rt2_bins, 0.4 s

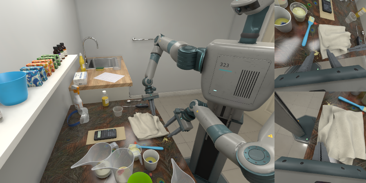R 23 -448 823, 25 40 -88, 79 -61 -6, 2. L 197 -256 878, 4 -53 -85, -61 -68 40, 56. Camera 862 -37 1508, -73 -50 -46, -56 83 0

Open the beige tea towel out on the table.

0 125 123 147 128 128 128 248 120 117 138 113 162 119 155
